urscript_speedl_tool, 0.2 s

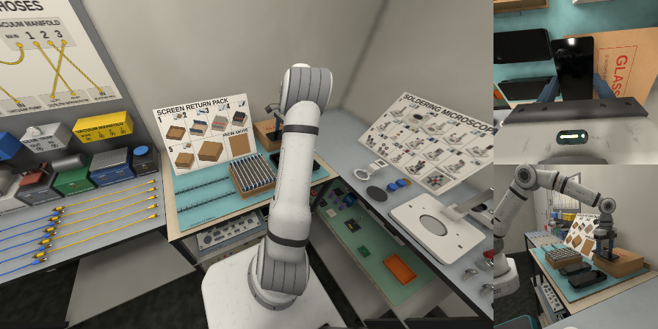R 177 502 704, 0 100 0, -40 0 92, 67. Base. Head -23 46. Camera 612, 0 72 69, 100 0 0

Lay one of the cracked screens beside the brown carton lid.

speedl(in_tool([-0.001, 0.001, 0.022, 0.02, 0.01, 0.01]), a=5)
rq_move(113)
set_base([0.000, 0.000, 0.00])
set_head([0.00, 0.00])
